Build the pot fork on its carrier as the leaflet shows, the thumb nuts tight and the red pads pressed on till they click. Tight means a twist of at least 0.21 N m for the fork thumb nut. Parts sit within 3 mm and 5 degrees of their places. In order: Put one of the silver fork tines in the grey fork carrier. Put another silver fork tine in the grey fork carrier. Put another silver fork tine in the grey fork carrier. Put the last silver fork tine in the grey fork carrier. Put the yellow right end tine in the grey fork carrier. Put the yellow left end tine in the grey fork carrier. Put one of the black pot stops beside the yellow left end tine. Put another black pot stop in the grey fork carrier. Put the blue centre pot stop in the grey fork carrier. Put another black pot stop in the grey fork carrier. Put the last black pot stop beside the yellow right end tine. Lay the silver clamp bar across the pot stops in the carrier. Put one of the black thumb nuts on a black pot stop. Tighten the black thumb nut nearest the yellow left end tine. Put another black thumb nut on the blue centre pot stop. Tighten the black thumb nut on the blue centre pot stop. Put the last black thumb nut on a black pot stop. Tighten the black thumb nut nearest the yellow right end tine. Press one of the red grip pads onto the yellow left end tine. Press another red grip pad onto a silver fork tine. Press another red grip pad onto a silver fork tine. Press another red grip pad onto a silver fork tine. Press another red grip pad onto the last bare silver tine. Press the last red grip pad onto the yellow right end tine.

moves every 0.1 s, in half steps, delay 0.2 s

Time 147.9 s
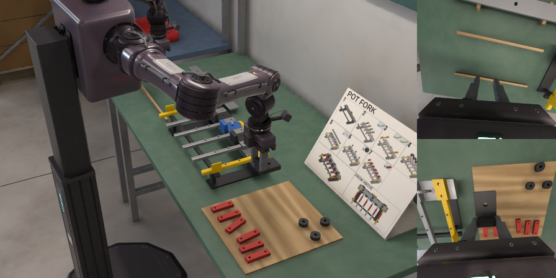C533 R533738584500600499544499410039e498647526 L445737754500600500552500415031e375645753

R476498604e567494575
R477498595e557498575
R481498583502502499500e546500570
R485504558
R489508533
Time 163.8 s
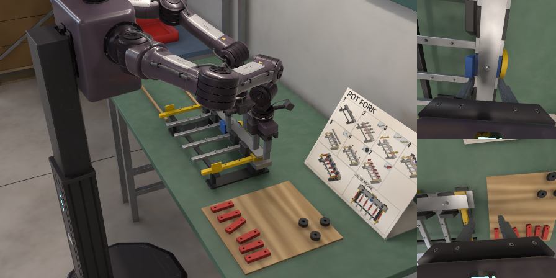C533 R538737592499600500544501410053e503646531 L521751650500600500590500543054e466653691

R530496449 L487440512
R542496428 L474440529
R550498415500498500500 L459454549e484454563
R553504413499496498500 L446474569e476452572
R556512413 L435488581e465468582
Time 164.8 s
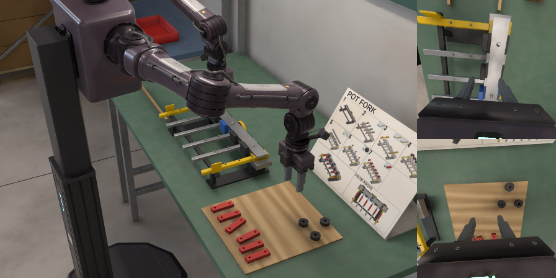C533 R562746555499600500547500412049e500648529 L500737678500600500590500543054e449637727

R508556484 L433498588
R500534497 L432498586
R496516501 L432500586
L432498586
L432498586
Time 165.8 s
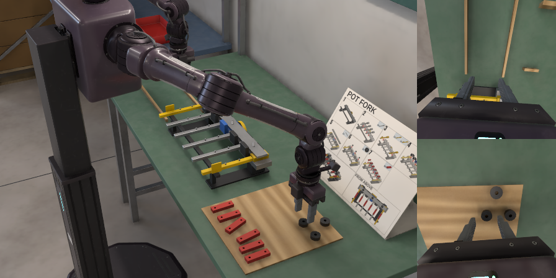C533 R567762547500600500548500412049e505652534 L462737728500600500590500543054e400637754

L435498584e420506499
L441500575
L450500564
L466500545
L480500524
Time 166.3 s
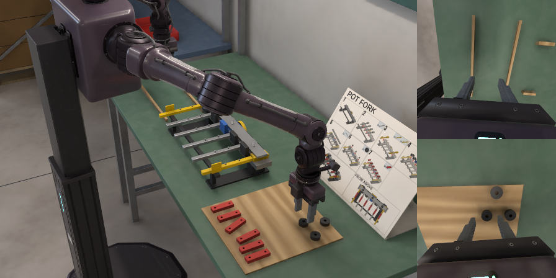C533 R567762548500600500548500412049e505652534 L447737747500600500590500543054e377640753

L491498509
hold
L499498498500500500500
hold
hold
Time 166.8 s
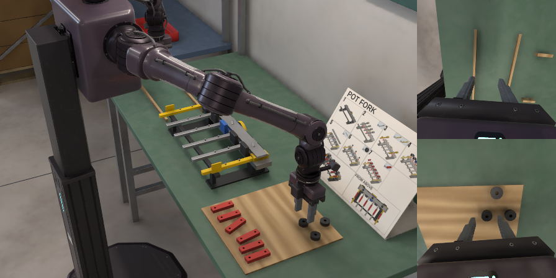C533 R567762548500600500548500412049e505652534 L443737752500600500590500543054e375641753

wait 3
L499500498
hold
hold
L498500501
hold
R497498500500496500500
R497498500500490500500
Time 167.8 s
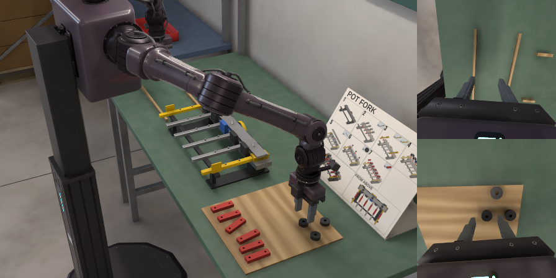C533 R567762548500600500548500412049e505652534 L444737752500600500590500543054e375641753

R497500500502478499500
R497506500502462499500
R496518498500460500500
R496532498500470500500
R497534500500482500500
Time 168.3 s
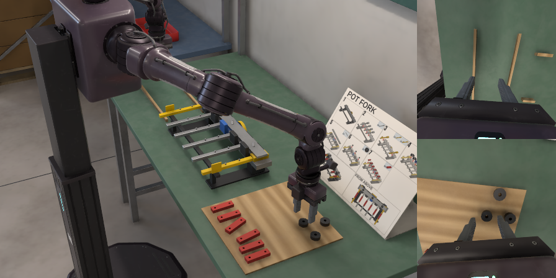C533 R567763547500600500566500425049e506652535 L444737752500600500590500543054e375641753

R497524500
R497510500499498498460
R497502500499500498460
R496498498500500500460
R497498500
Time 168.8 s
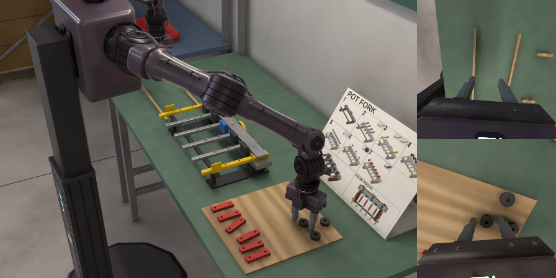C533 R567770547500600500574500433049e507654537 L444737752500600500590500543054e375641753

R497498500500500500460
hold
hold
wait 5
R496492505
R491482514500494500500
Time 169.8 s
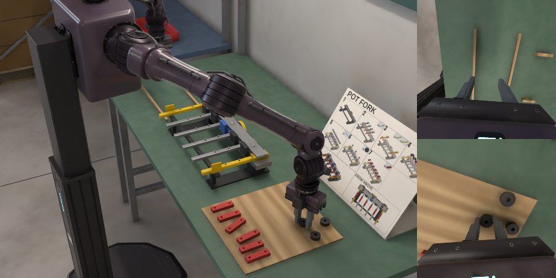C533 R567770547500600500574500433028e507654537 L444737752500600500590500543054e375641753

R483460535500484500500
R472436557500476500500
R463414579500468500500
R456404593500462500500
R454412597500458500500
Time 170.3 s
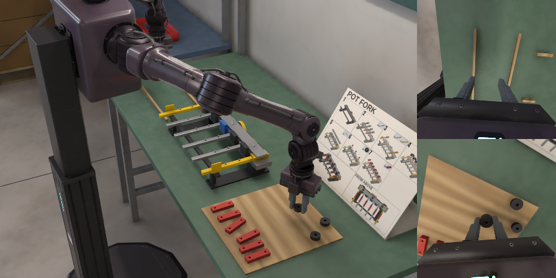C533 R560754562501600500587499450028e503649531 L444737752500600500590500543054e375641753

R453430598500456503500
R454456600500456503500e524486522
R455480599501458502500e530486535
R455492599500458500500
R453498598500458500500
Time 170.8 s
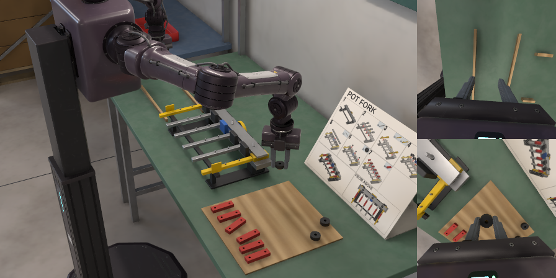C533 R549741587500600500599500485028e505645533 L444737752500600500590500543054e375640753

R453500598501458502500
R453498598501458502500
R455498599500456500500e542492571
R456498596500456500500e539490578
R454498597500458500500e535496583
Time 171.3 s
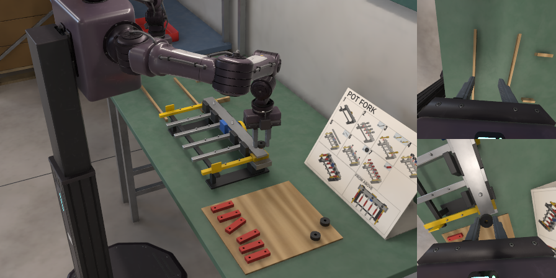C533 R537741614500600500596500526028e516644549 L444737752500600500590500543054e375640753

R454498597500458500500e531498591
R454500597502458499500e525496593
R454500597503458500500
R456500596500458500500
R456498596500458500500
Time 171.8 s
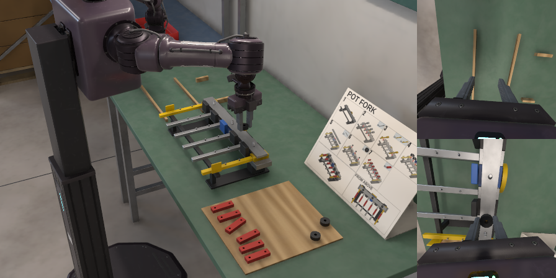C533 R524741642500600500578500563028e523643573 L444737752500600500590500543054e376639753

R456496596500458500500
R456498596500458500500
R455498594503458500500
R455498594503458500500
R456498593500458500500e463482603
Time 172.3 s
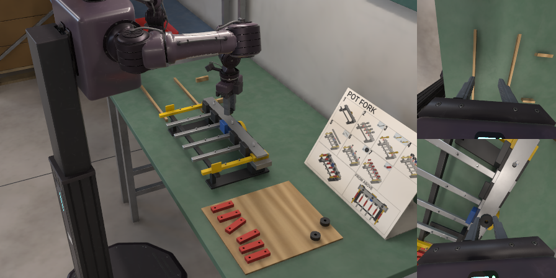C533 R511741672500600500543500591028e521643601 L444737753500600500590500543054e375640753

R457498590500458500500e453476603
R465498577502464499500e453490586
R472502560502474499500
R483508535503484500500
R492510513503492500500
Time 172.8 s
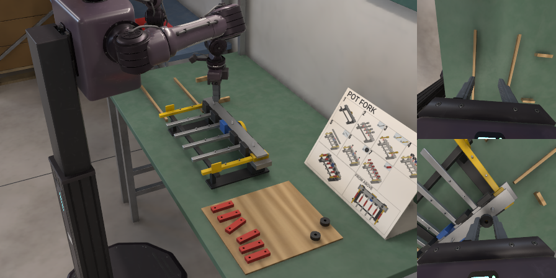C533 R501741694500600500511500599028e510640625 L443737753500600500590500543054e375640753

R498504501500498500500
hold
hold
hold
hold
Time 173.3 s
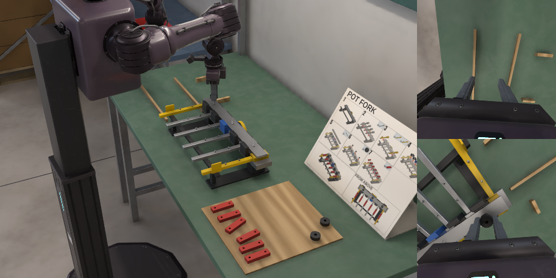C533 R501743695500600500509500600028e509641628 L444737752500600500590500543054e375640753

hold
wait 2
R501500494
R503500493
hold
hold
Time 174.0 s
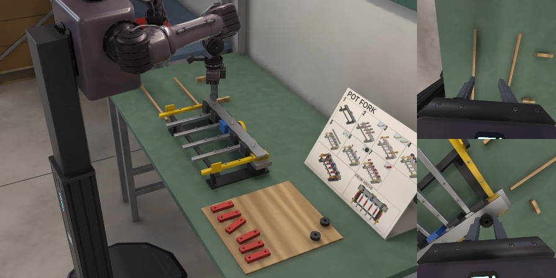C533 R501743695500600500509500600028e509641627 L444737752500600500590500543054e375640753

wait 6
R496498495
R495498496
R496500498
R496504498
R498510497
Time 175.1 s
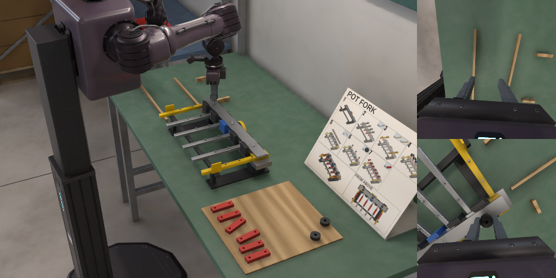C533 R501743694500600500509500600028e509641627 L444737752500600500590500543054e375640753

R498514497
R499514496
R499512496
R498506497
hold
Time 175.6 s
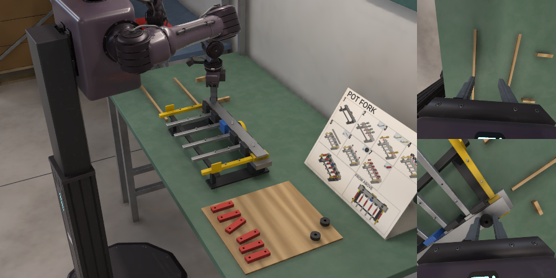C533 R500746694500600500509500600028e509644628 L444737752500600500590500543054e375640753

hold
R498500497500522500500
R498500497500550500500
R498500497501576502500
R499500496503594500500
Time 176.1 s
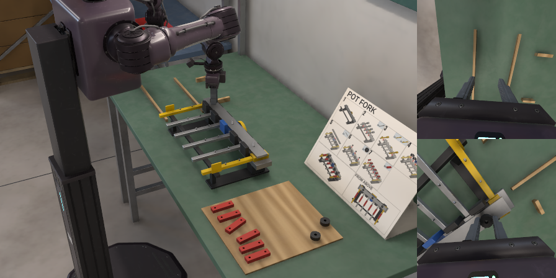C533 R500747694500600500527500596027e509645628 L444737752500600500590500543054e375640753

R499500496500602500500
R499500496500604500500e498514501
R499500496502606499500e498502501
R499498496500606500500e498504504
R499498496500604500500e497500502
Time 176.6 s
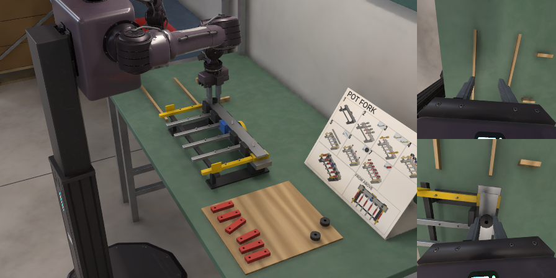C533 R500747694500600500591500542027e510650626 L443737752500600500590500543054e375641753

R499498496502604499500e497496507
R499498496502606499500e497500507
R499498496500604500500e496500505
R499498496500604500500e496500505
R499498496502606499500e499504506
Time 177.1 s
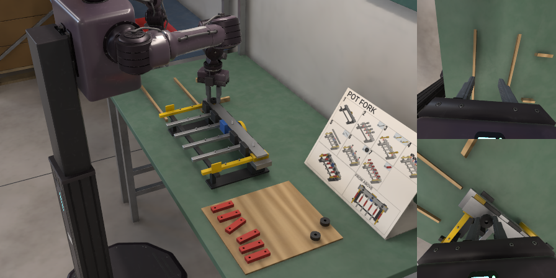C533 R500747694500600500579500438027e510650626 L444737752500600500590500543054e375640753

R499498496500604500500e497504502
R499498496500604500500e496504508
R499498496500606500500e496502508
R499498496500606500500e496504505
R499498496500604500500e496502505
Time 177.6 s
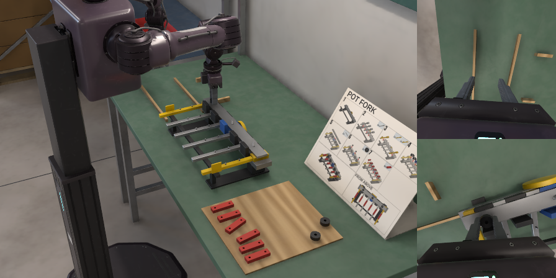C533 R500747695500600500500500400027e510650626 L444737752500600500590500543054e375641753

R499498496500604500500e495498504
R499498496500604500500e495498504
R499498496500604500500e495498504
R499498496500604500500e496500508
R499498496500604500500e496504505
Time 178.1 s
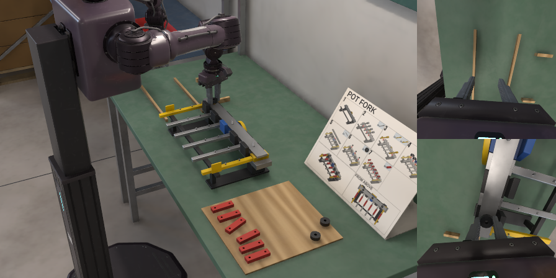C533 R500747695500600500411500455027e510650626 L444737752500600500590500543054e375640753

R499498496500604500500e496504505
R499498496500602500500e496504505
R499498496500584500500e496502505
R499498496500562500510e496500505
R499498496500532500508
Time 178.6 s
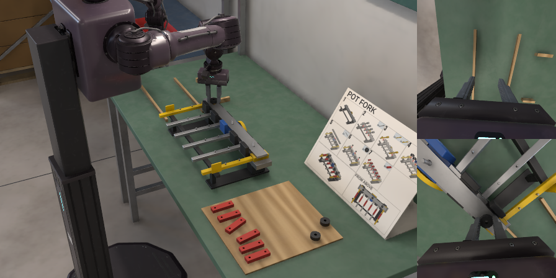C533 R500747695500600500408500539027e510650626 L444737752500600500590500543054e375641753

R499498496500510500500
hold
hold
hold
R499496498502498499500
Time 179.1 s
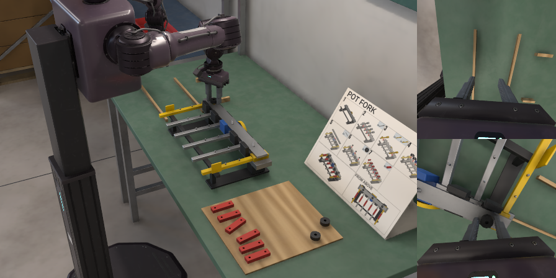C533 R500747694500600500419500558035e510650626 L444737752500600500590500543054e375641753

R498488497502486499500
R499482496500470500500
R500486497500450500500
R499494498500430500500e492474513
R498498497500410500500
